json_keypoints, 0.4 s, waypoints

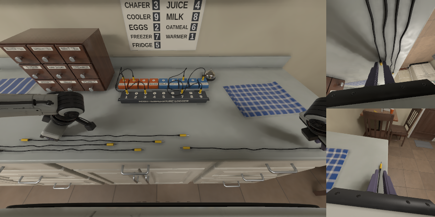R 315 -579 48, 0 -70 -71, -100 1 0, 17. L 373 452 19, 0 71 -70, -100 -1 0, 17. Base. Head 0 50. Camera 146 -1 451, 64 0 -77, 0 -100 0
{"right": {"points": [316.0, -494.8, 133.7, 333.8, -579.3, 48.4, 297.1, -579.0, 48.3]}, "left": {"points": [373.6, 366.5, 102.8, 354.6, 451.9, 18.6, 391.5, 452.1, 18.5]}, "base": [0.0, 0.0, 0.000], "head": [-0.001, 0.873]}

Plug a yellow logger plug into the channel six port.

{"right": {"points": [316.4, -494.2, 133.9, 334.2, -578.8, 48.7, 297.5, -578.5, 48.6]}, "left": {"points": [373.3, 366.9, 99.3, 362.9, 452.1, 14.8, 382.9, 452.2, 14.8]}, "base": [-0.1, 0.0, 0.000]}
